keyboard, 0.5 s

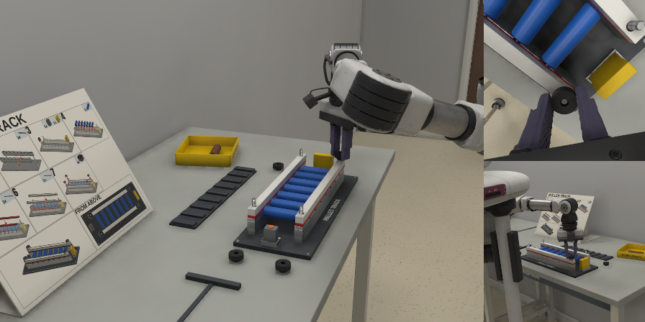R 230 448 1302, 0 100 0, -53 0 85, 26. Base. Camera 1354, 0 34 94, 100 1 0

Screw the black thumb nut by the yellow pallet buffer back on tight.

> e63 x9
